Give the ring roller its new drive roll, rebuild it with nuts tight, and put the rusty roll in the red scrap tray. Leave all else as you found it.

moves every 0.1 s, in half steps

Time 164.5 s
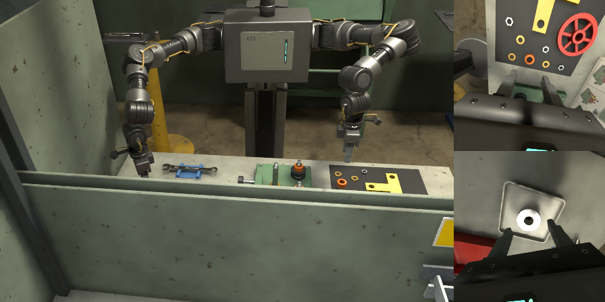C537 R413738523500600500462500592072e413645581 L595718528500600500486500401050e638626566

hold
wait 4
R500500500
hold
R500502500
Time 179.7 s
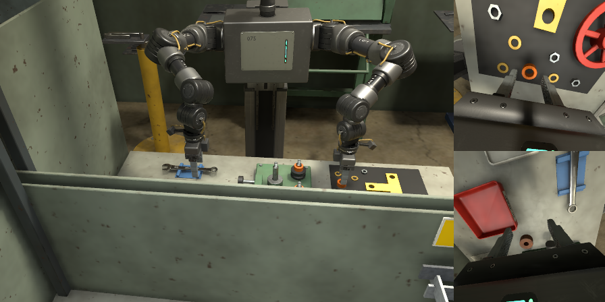C537 R464718517500600500513500599072e439627571 L596743528500600500486500401050e636642562

R499498502 Le498502499
L500500500
L502500501500498500500
hold
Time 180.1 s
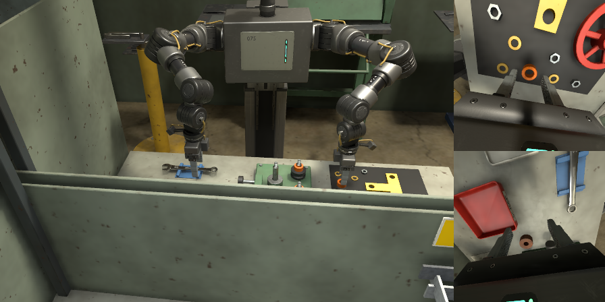C537 R464718518500600500513500599072e439627571 L596744528500600500487500401050e636643562

hold
hold
L501518498
R500500500 L501534498
L500536500
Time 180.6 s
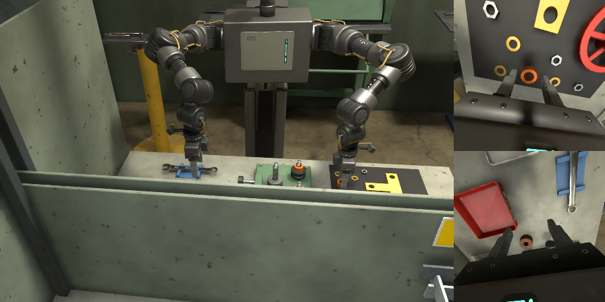C537 R464718518500600500513500599072e439627571 L596748528500600500487500401050e635645561

L498524499
L498512499
L499504502
hold
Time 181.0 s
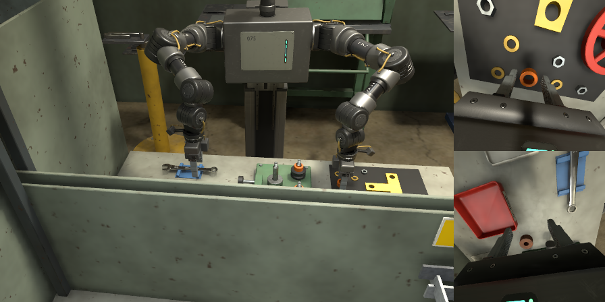C537 R464718517500600500513500599072e439627571 L596750528500600500487500401050e635647561

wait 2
L500500500500500500460
L500500500500500500460
L500500500500500500460
L500500500500500500460
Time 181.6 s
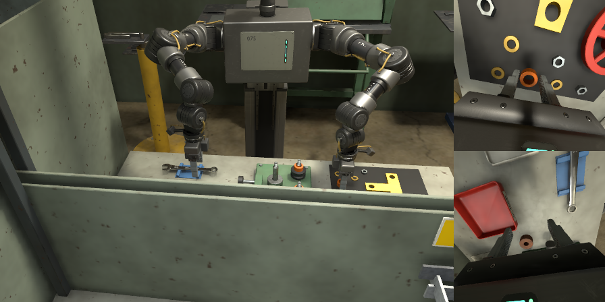C537 R464718517500600500513500599072e439627571 L596750528500600500487500401034e635647561

L500500500500500500466
hold
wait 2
L500494500
L500486500
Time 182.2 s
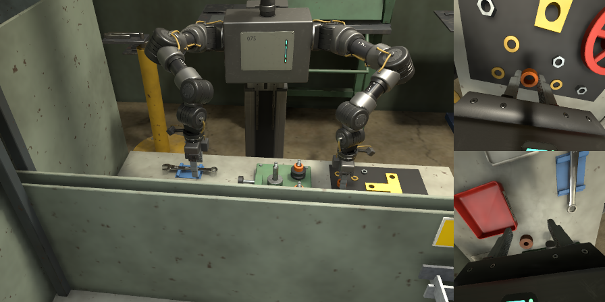C537 R464718517500600500513500599072e439627571 L596750528500600500487500401033e635647561

L500470500
L499456502
L493432501
L482410501e500440509
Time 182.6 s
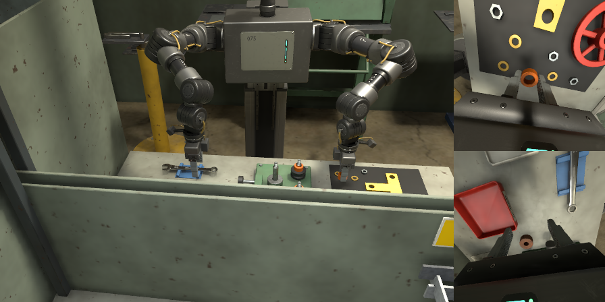C537 R464718517500600500513500599072e439627571 L595739528500600500487500401033e636642562

L467396500e484430506
L448394502e468430503
L421406499e445440494
L401422494e422450488
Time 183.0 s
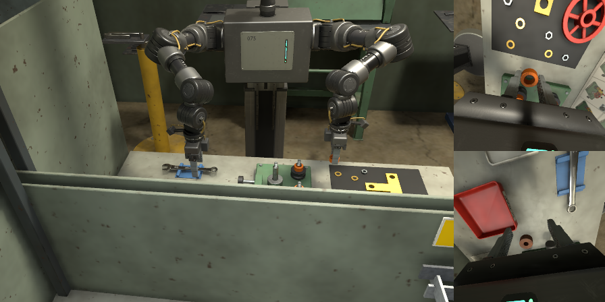C537 R464718518500600500513500599072e439627571 L582719528500600500487500401033e630628562

L385444491
L377464494
L374480490
L376488487
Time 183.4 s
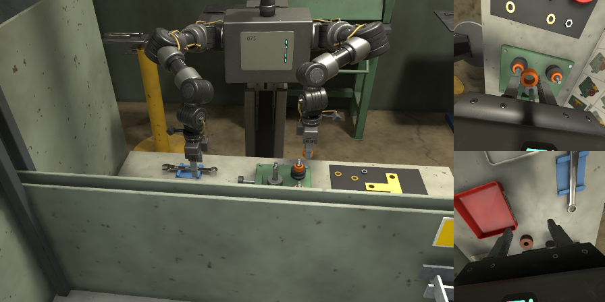C537 R464718517500600500513500599072e439627571 L558712526501600501487501401033e609624559

L381494487
L379498490e385508502
L392500490e393510508
L413502488e411512512
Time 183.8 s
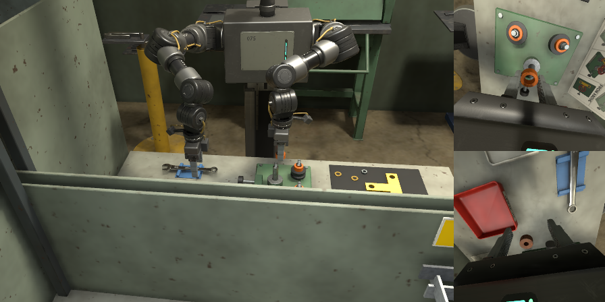C537 R464718517500600500513500599072e439627571 L535711523500600501487501401033e585626558

L438502491e432506513
L460500495e456504510
L481498498
hold
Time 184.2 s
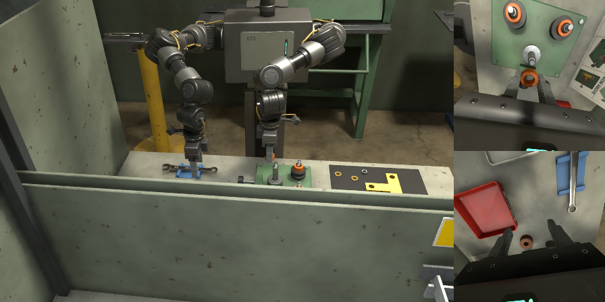C537 R464718517500600500513500599072e439627571 L527712522500600500487500401033e574627560

hold
hold
hold
L512502499
L521506497
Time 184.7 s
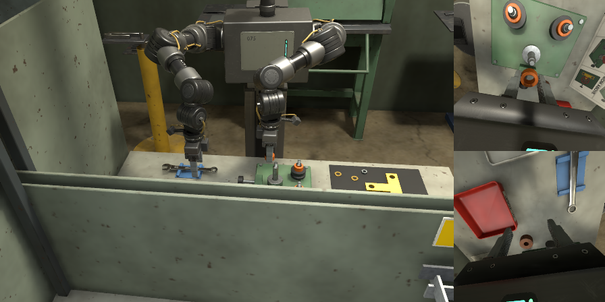C537 R464718517500600500513500599072e439627571 L528712522500600500487500401033e574627560

L527508495
L524510496
L516508499
L506510501
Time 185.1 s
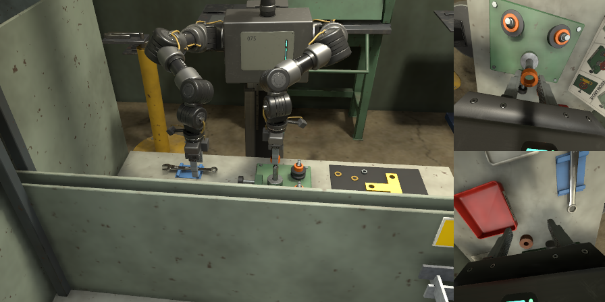C537 R464718517500600500513500599072e439627571 L532714521500600500487500401033e579628559

L501518503
L501528503
L502524501
L501516498
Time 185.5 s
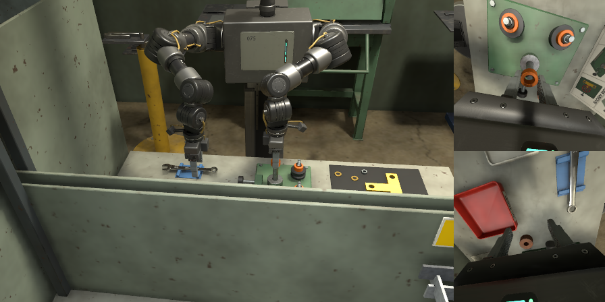C537 R464718517500600500513500599072e439627571 L533718521500600500487500401033e579631558

L501510498
L499510502
L499510502
L499510502
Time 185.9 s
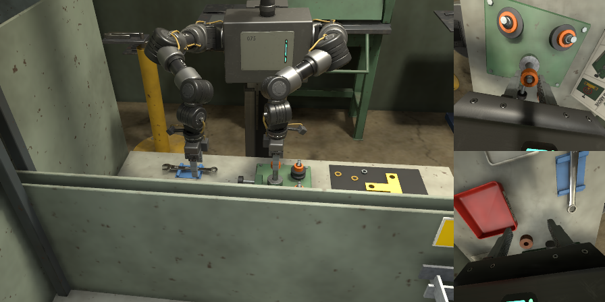C537 R464718517500600500513500599072e439627571 L533721521500600500487500401033e579632558

hold
L498502499
hold
hold
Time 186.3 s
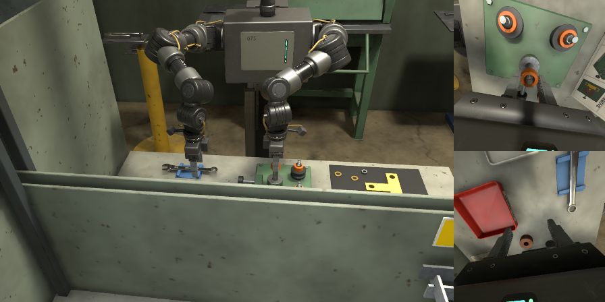C537 R464718517500600500513500599072e439627571 L533722521500600500487501401033e579633558

hold
L498522499499500502500
L500544500
L500556500
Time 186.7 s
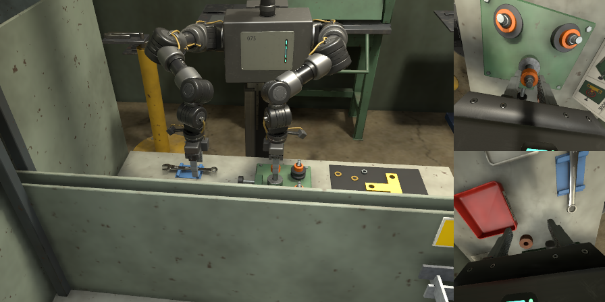C537 R464718518500600500513500599072e439627571 L533726521500600500487500401033e579636557

L500550500
L500534500
L500518500
L501508498
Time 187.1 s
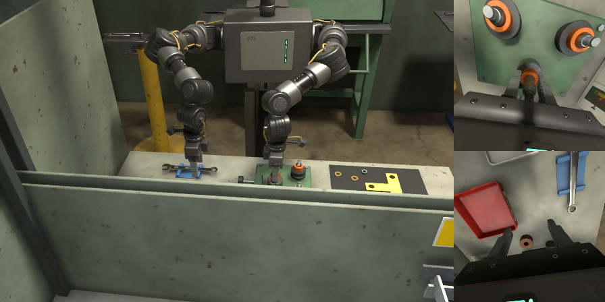C537 R464718517500600500513500599072e439627571 L533733521500600500487500401033e579641556

L501506498
hold
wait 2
L500502500500500500517
hold
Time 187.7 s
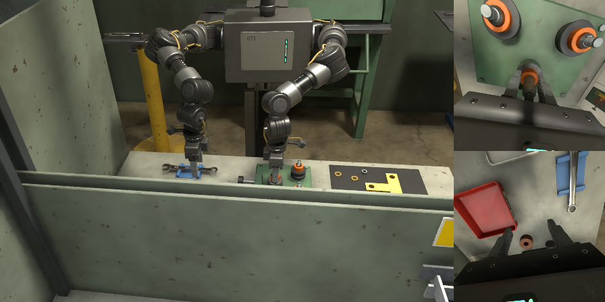C537 R464718518500600500513500599072e439627571 L533734521500600500487500401033e579642556

hold
hold
hold
hold
L500496500
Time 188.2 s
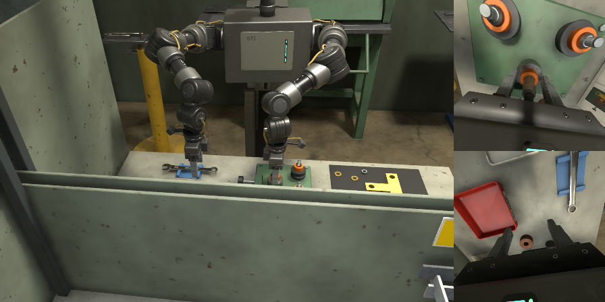C537 R464718517500600500513500599072e439627571 L533734521500600500487500401050e579642556

L500492500
L498480499
L500466500
L499444502
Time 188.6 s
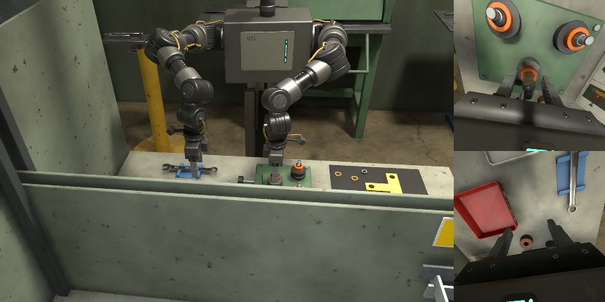C537 R464718517500600500513500599072e439627571 L533729521500600500487500401050e579640556

L499422502
L512408503500500500506e516432512
L537404506e541424512
L573422505
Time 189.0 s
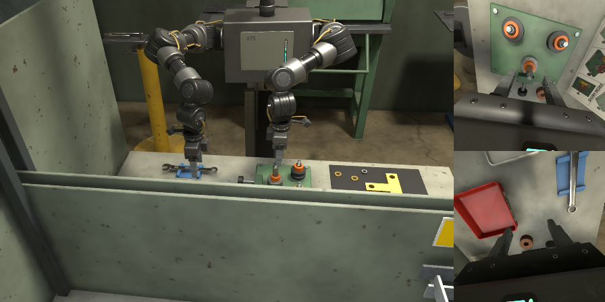C537 R464718517500600500513500599072e439627571 L537711522500600500487500401056e583627558

L603458501
L624486498
L629496498
L631496497
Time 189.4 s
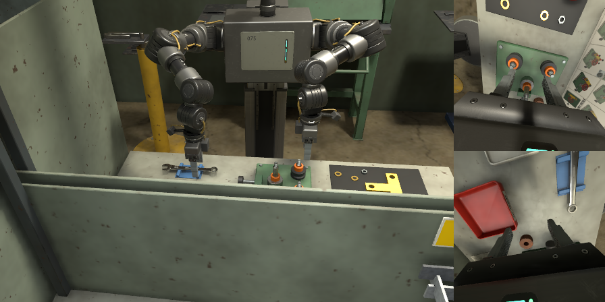C537 R464718517500600500513500599072e439627571 L562708521499600500487500401056e605622559

L629500498e603492519
L629504498e597496523
L631504499e595496529
L628504500
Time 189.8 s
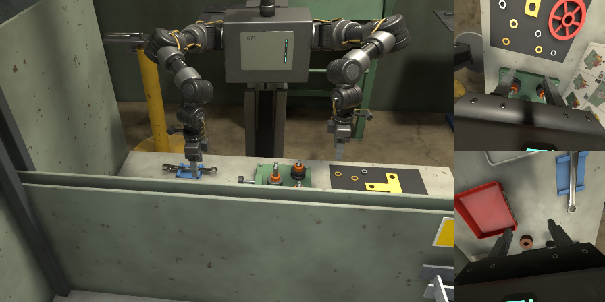C537 R464718517500600500513500599072e439627571 L588708521499600500487500401056e626621564

L629504502
L627508502
L626518499
L618540497e561524526
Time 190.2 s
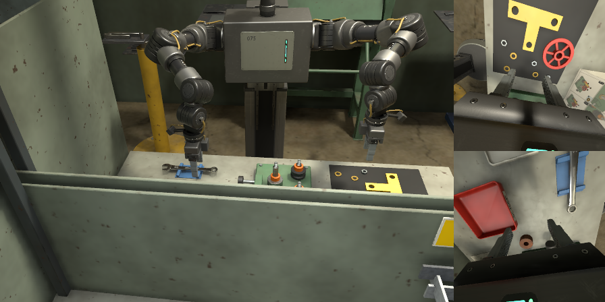C537 R464718518500600500513500599072e439627571 L614711521499600500487500401056e644623571

L605562498e549534518
L584584499e541552510
L565602502e536572503
L547606504e527576499
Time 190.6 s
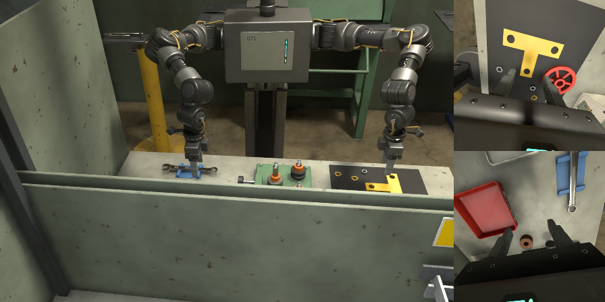C537 R464718517500600500513500599072e439627571 L631729521499600501487500401056e653634573

L528594502e515572496
L513574501e510558498
L505552503e503542497
L502528501
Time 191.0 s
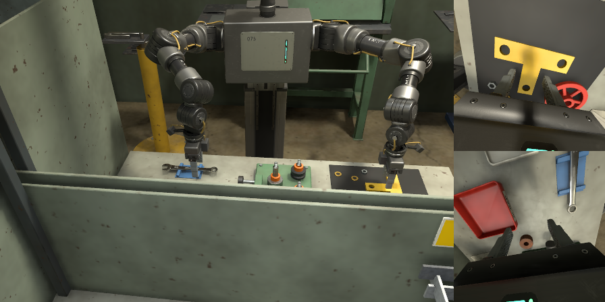C537 R464718517500600500513500599072e439627571 L634743522500600500487500401056e655646572

L500512500
hold
hold
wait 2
L501510498
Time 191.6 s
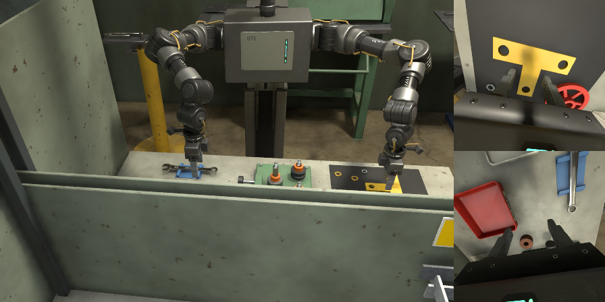C537 R464718517500600500513500599072e439627571 L634744521500600500487500401056e655647572

L499522497500502500500
L499528497
L499524497
L499518497
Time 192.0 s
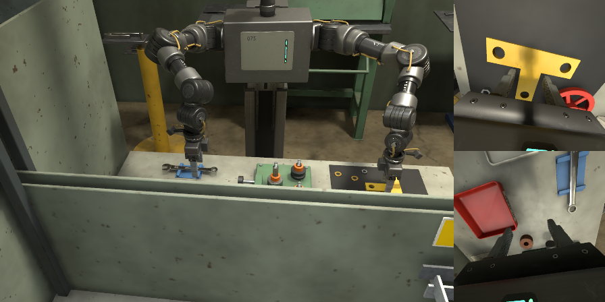C537 R464718517500600500513500599072e439627571 L634750521500600500486500401056e653650571

L498512499
L500508500
L500506500
L500504500
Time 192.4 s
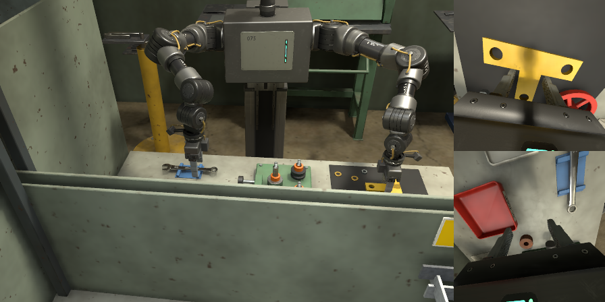C537 R464718517500600500513500599072e439627571 L634751521500600500486500401056e653651571

hold
hold
L500500500500500500460
L500500500500500500460
L500500500500500500460
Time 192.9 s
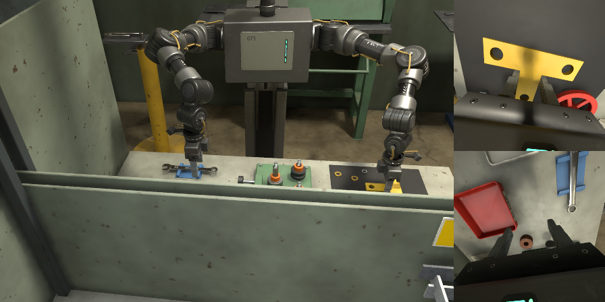C537 R464718518500600500513500599072e439627571 L634751521500600500486500401040e653651571

L500500500500500500460
hold
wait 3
L500496500
L502488501
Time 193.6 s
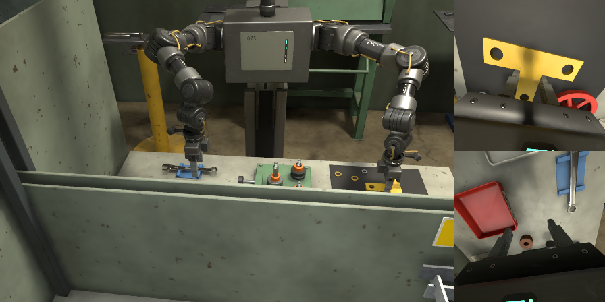C537 R464718517500600500513500599072e439627571 L634751521500600500486500401040e653651571

L499472502
L497450501
L491424500
L485400500
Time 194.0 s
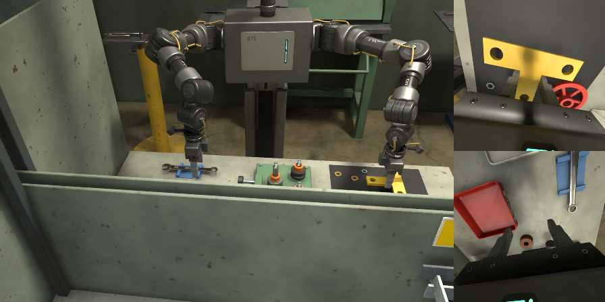C537 R464718517500600500513500599072e439627571 L633741521499600500486500401040e654647572

L465388499e490434502
L444386503e479432497
L420400502e466442488
L404416502e452440484
